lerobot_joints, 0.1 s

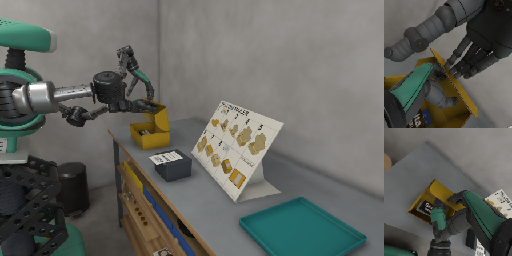R joints 108 15 -69 79 66 -102 63, 576 5 1039, -18 2 -98, 98 -8 -19, 96, tips 15 -12 123, 21 99 126, 4 106 125, -12 107 122, -28 103 103. L joints 61 8 -60 99 -29 -88 148, 645 -33 980, 88 -41 -23, -42 -91 0, 58, tips 15 -11 125, 21 -83 125, 4 -83 125, -13 -83 122, -27 -83 111. Torso joints 173. Base. Camera 162 -1105 1224, 54 79 -29, 83 -55 4
{"right_j1.pos": 107.6, "right_j2.pos": 14.6, "right_j3.pos": -68.6, "right_j4.pos": 79.5, "right_j5.pos": 65.7, "right_j6.pos": -102.4, "right_j7.pos": 62.5, "right_grip.pos": 100, "right_thumb_x.pos": 15.0, "right_thumb_y.pos": -12.1, "right_thumb_z.pos": 123.1, "right_index_x.pos": 20.6, "right_index_y.pos": 98.8, "right_index_z.pos": 126.1, "right_middle_x.pos": 4.2, "right_middle_y.pos": 105.8, "right_middle_z.pos": 125.2, "right_ring_x.pos": -12.1, "right_ring_y.pos": 106.7, "right_ring_z.pos": 121.5, "right_little_x.pos": -27.7, "right_little_y.pos": 102.9, "right_little_z.pos": 103.0, "left_j1.pos": 60.9, "left_j2.pos": 8.4, "left_j3.pos": -59.7, "left_j4.pos": 98.6, "left_j5.pos": -28.6, "left_j6.pos": -87.5, "left_j7.pos": 148.3, "left_grip.pos": 60, "left_thumb_x.pos": 14.8, "left_thumb_y.pos": -10.8, "left_thumb_z.pos": 124.5, "left_index_x.pos": 21.2, "left_index_y.pos": -83.4, "left_index_z.pos": 124.9, "left_middle_x.pos": 3.9, "left_middle_y.pos": -83.3, "left_middle_z.pos": 125.3, "left_ring_x.pos": -12.6, "left_ring_y.pos": -83.5, "left_ring_z.pos": 121.8, "left_little_x.pos": -27.0, "left_little_y.pos": -82.8, "left_little_z.pos": 110.9, "t1.pos": 172.9, "forward.pos": 0.0, "left.pos": 0.0, "turn_left.pos": 0.0}

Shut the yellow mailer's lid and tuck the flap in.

{"right_j1.pos": 107.5, "right_j2.pos": 14.5, "right_j3.pos": -68.7, "right_j4.pos": 79.1, "right_j5.pos": 65.9, "right_j6.pos": -102.5, "right_j7.pos": 62.4, "right_grip.pos": 100, "right_thumb_x.pos": 15.1, "right_thumb_y.pos": -12.1, "right_thumb_z.pos": 123.3, "right_index_x.pos": 20.6, "right_index_y.pos": 94.6, "right_index_z.pos": 126.8, "right_middle_x.pos": 3.7, "right_middle_y.pos": 105.2, "right_middle_z.pos": 125.4, "right_ring_x.pos": -12.1, "right_ring_y.pos": 106.7, "right_ring_z.pos": 121.6, "right_little_x.pos": -28.0, "right_little_y.pos": 104.3, "right_little_z.pos": 102.0, "left_j1.pos": 61.0, "left_j2.pos": 8.5, "left_j3.pos": -59.6, "left_j4.pos": 98.4, "left_j5.pos": -28.3, "left_j6.pos": -87.3, "left_j7.pos": 148.2, "left_grip.pos": 62, "left_thumb_x.pos": 14.9, "left_thumb_y.pos": -10.6, "left_thumb_z.pos": 124.5, "left_index_x.pos": 21.3, "left_index_y.pos": -87.0, "left_index_z.pos": 124.9, "left_middle_x.pos": 3.9, "left_middle_y.pos": -83.6, "left_middle_z.pos": 125.5, "left_ring_x.pos": -12.6, "left_ring_y.pos": -83.3, "left_ring_z.pos": 121.8, "left_little_x.pos": -27.9, "left_little_y.pos": -86.0, "left_little_z.pos": 108.9, "t1.pos": 172.8, "forward.pos": 0.0, "left.pos": 0.1, "turn_left.pos": 0.0}
